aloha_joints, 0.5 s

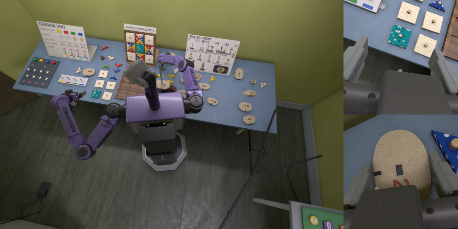R joints 93 0 37 53 -92 -59 122, 722 -149 20, 61 -36 -71, -51 -86 0, 82. L joints 105 146 92 127 -53 -77 -5, 295 558 248, 71 -6 -71, -9 -100 0, 94. Torso joints 746. Base. Camera -357 -63 1331, 36 -3 -93, -10 -100 -1
[1.833, 2.543, 1.610, 2.211, -0.924, -1.336, -0.084, 1.00, 1.625, -0.006, 0.653, 0.925, -1.599, -1.034, 2.134, 0.87, 0.746, 0.000, 0.000, 0.000]

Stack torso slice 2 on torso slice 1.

[1.832, 2.542, 1.610, 2.211, -0.924, -1.336, -0.084, 1.00, 1.743, 0.027, 0.664, 1.028, -1.539, -1.073, 2.118, 0.76, 0.746, 0.000, 0.000, 0.000]
